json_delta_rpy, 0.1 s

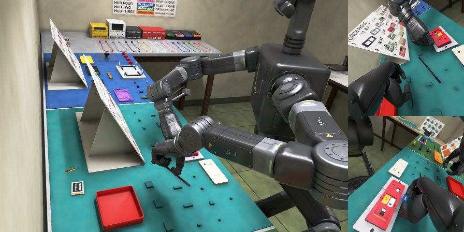R 331 91 27, -18 -13 -97, -52 85 -2, 10, tips 17 28 107, 18 64 108, 6 43 69, -10 41 62, -21 39 56. L 344 308 84, 0 0 -100, -72 69 0, 6, tips 18 -32 107, 18 -63 107, 6 -43 74, -10 -40 66, -21 -39 60. Base. Camera 306 993 634, 6 -88 -47, -99 -13 12

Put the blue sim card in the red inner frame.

{"right": {"position": {"x": -2.0, "y": -5.9, "z": 0.2}, "rotation": {"roll": 0.0, "pitch": -0.1, "yaw": 0.9}, "grip": 0.09}}
